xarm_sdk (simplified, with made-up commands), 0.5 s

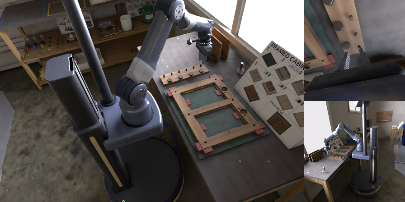R 547 243 77, 0 0 -100, 1 100 0, 32. Base. Camera 5 -637 846, 14 66 -74, 94 -32 -10
arm.set_servo_cartesian([546.9, 242.6, 76.7, -180.0, 0.0, 179.3])
arm.set_gripper_position(250)
base.move(0.0, 0.0, 0.0)

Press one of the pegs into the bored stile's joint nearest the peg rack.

arm.set_servo_cartesian([552.5, 261.9, 55.2, -180.3, 0.2, 179.3])
base.move(0.0, -0.1, 0.0)
